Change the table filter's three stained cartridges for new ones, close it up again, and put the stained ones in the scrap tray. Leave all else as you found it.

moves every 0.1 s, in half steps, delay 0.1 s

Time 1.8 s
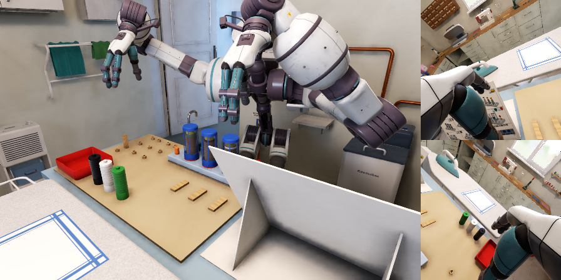C523 R424540490500600500461500408119t521487652i530630654m506630655e409512624 L516543399500600500539500592119t521513652i530370654m506370654e613563422

hold
B496503500
B487509500
B475517500
B465524500
B459528500
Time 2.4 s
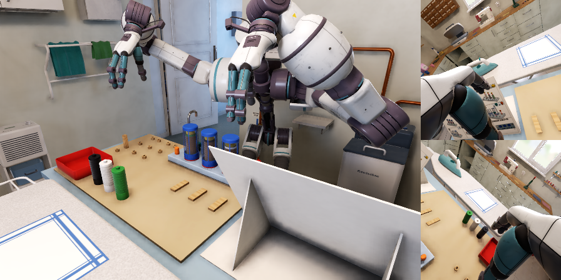C523 R431541494501600500461501408119t521487652i530630654m506630655e414512627 L523544404501600500539499592119t521513652i530370654m506370654e619563426

B459528501
B464524501
B474518500
B487509500
hold
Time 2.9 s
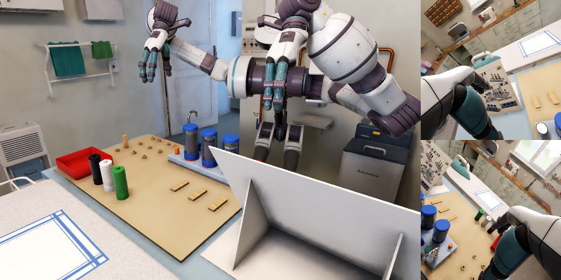C523 R452539508500600500461500408119t521487652i530630654m506630655e435512640 L544542417499600500539501592119t521514652i530370654m506370654e639563439

hold
hold
hold
hold
hold
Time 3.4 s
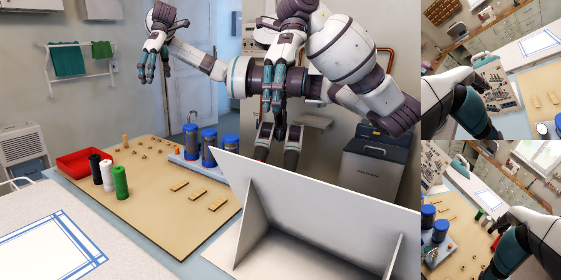C523 R451540507500600500462500408119t521487652i530630654m506630655e435512640 L543543416500600500539500592119t521514652i530370654m506370654e640563439

hold
hold
hold
hold
L498500506500502500500t500497501i500503501m500504500e504494500
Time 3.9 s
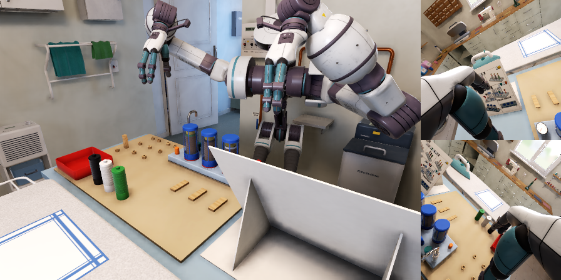C523 R451540507500600500462500408119t521487652i530630654m506630655e435512641 L543543416500600500539500592119t521514652i530370654m506370654e640563439

L491504511t500493501i500507501m500507500e508488501
L481508518500504500500t500490501i500510501m500510500e511482500
L474510526500508500500t500489500i500510500m500511500e513474501
L464516535500512500500t500495500i500503500m500505500e513468501
L456514542499514502500t500496500i500504500m500505500e512458503
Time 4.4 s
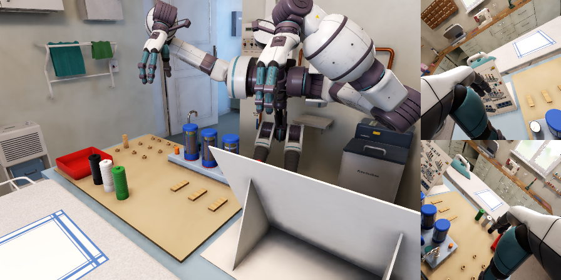C523 R451540507500600500462500408119t521487652i530630654m506630655e435512641 L538545421500600500543500590098t522501653i530383655m506382654e642559439

L454520548502516501500t500495500m500502500e507458503
L450518551502518501500t500486501i500509501m500505500e503454503
L447524554501518503500t500499500i500500499m500501500e495466502
L447526554501516503500i500499500e478488500
L452530547501516503500i500497499e470508498
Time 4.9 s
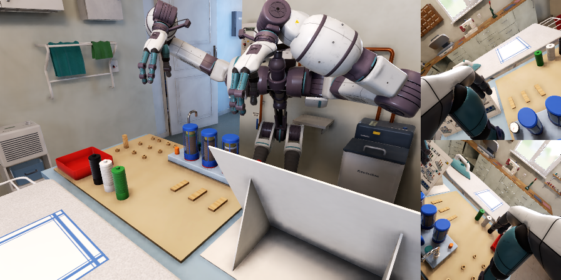C523 R451540507500600500462500408119t521487652i530630654m506630655e435512640 L525551435501600500556500583086t522494654i530387655m506386654e642547440

L457536540502516501500t500503500
L470542531502512501500
L483548519
L492546510
L496540505
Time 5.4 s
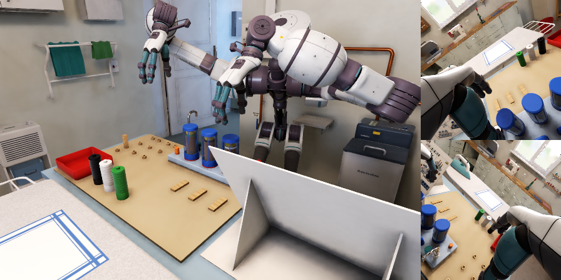C523 R451540507500600500462500408119t521487652i530630654m506630655e435512641 L516562443500600500564500577092t521498653i530386654m506386654e637552440

L497528503
L496516500
hold
hold
hold
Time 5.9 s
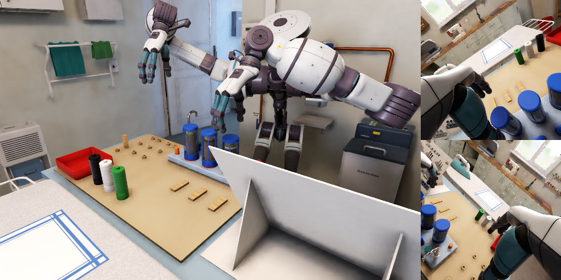C523 R451540507500600500462500408119t521487652i530630654m506630655e435512641 L515567444500600500564500577092t521498653i530386654m506386654e636556439

L501504498t500498500i500505500m500504500
L501508498t500496500i500506500m500505500
L500516496i500506500m500505500
L498522495t500496500m500504500e507506499
L500530496t500496500
L500534496i500503500
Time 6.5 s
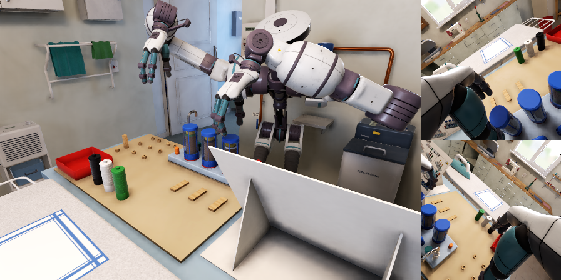C523 R451540507500600500462500408119t521487652i530630654m506630655e435512641 L515570443500600500564500577082t522494653i530392654m506391654e637558439

L500540496t500489500i500508500m500504500
L501540498t500499500i500499500m499500500
L499534502i500497500m500499500
L498526504
L499518502
